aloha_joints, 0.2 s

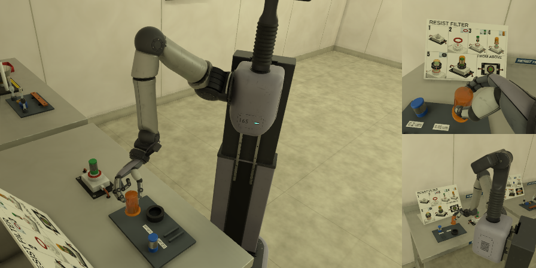R joints 140 31 -23 131 -26 51 50, 448 -294 112, 53 45 -72, 65 -76 0, 33, tips 13 15 104, 20 61 105, 5 61 105, -8 36 47. Torso joints 834. Base. Camera 1086 56 776, -83 -20 -52, -27 96 7
[2.452, 0.541, -0.398, 2.293, -0.449, 0.898, 0.880, 0.41, 0.013, 0.015, 0.104, 0.020, 0.061, 0.105, 0.005, 0.061, 0.105, -0.008, 0.036, 0.047, 0.834, 0.000, 0.000, 0.000]

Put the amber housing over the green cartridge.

[2.591, 0.496, -0.460, 2.341, -0.474, 0.821, 0.914, 0.23, 0.014, 0.027, 0.102, 0.019, 0.055, 0.104, 0.006, 0.055, 0.103, -0.008, 0.036, 0.047, 0.834, 0.000, 0.000, 0.000]
